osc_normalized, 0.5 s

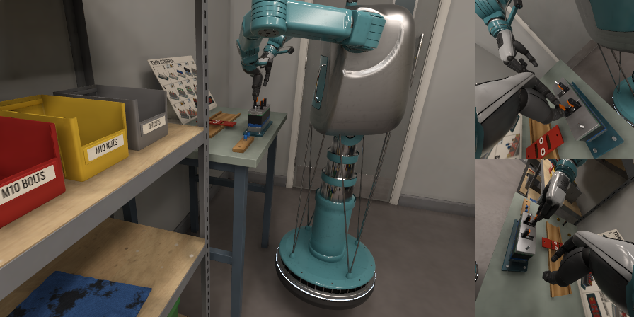R 366 -166 1020, 0 1 -100, 66 75 0, 15, tips 15 26 124, 15 68 125, 6 43 74. L 377 9 992, 0 -2 -100, 15 99 -2, 1, tips 15 -35 124, 16 -57 126, 6 -45 63. Base. Camera 294 1220 1210, 11 -92 -37, -99 -13 3

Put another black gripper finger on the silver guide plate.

[0.000, 0.000, 0.000, 0.000, 0.000, 0.000, 0.69, 0.000, 0.000, 0.000, 0.000, 0.000, 0.000, 0.000, 0.000, 0.000, 0.001, -0.011, -0.022, 0.000, 0.000, 0.000, 1.00, 0.000, 0.000, 0.000, 0.000, 0.000, 0.000, 0.000, 0.000, 0.000, 0.000, 0.000, 0.000]
